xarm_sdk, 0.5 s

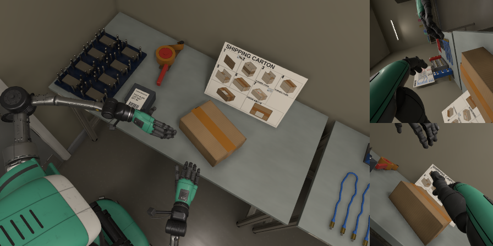R 492 -94 979, 52 34 -79, 65 45 62, 0, tips 55 104 75, 21 110 122, 4 111 124, -13 109 121, -32 103 103. L 560 119 1086, 88 -19 -44, 16 98 -9, 96, tips 15 26 115, 21 -119 116, 4 -120 117, -12 -120 113, -28 -117 93. Base. Camera 242 -241 2122, 33 26 -91, 74 -66 8
right.set_servo_cartesian([492.1, -93.6, 979.1, 141.8, 0.7, 124.3])
right.set_gripper_position(0)
right.move_thumb(55.2, 103.7, 74.8)
right.move_index(21.3, 110.1, 122.5)
right.move_middle(4.1, 111.1, 124.5)
right.move_ring(-13.0, 109.5, 120.7)
right.move_little(-32.3, 103.4, 102.7)
left.set_servo_cartesian([559.7, 118.7, 1086.4, -168.0, 63.5, -178.8])
left.set_gripper_position(850)
left.move_thumb(14.6, 26.0, 115.3)
left.move_index(21.5, -119.1, 115.6)
left.move_middle(3.7, -119.6, 117.1)
left.move_ring(-12.4, -120.5, 112.9)
left.move_little(-28.5, -116.8, 92.7)
base.move(0.0, 0.0, 0.0)

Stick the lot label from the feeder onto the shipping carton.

right.set_servo_cartesian([492.3, -93.7, 977.5, 141.9, 0.6, 124.2])
right.set_gripper_position(1)
right.move_thumb(55.9, 103.3, 74.7)
right.move_index(21.7, 110.6, 122.4)
right.move_middle(4.2, 111.1, 124.4)
right.move_ring(-13.0, 109.6, 120.6)
right.move_little(-33.1, 104.7, 101.5)
left.set_servo_cartesian([553.8, 116.8, 1083.3, -181.2, 64.7, -185.8])
left.move_thumb(14.6, 26.2, 115.2)
left.move_middle(3.8, -119.5, 117.1)
left.move_little(-28.5, -116.9, 92.8)
base.move(-0.1, 0.0, 0.0)
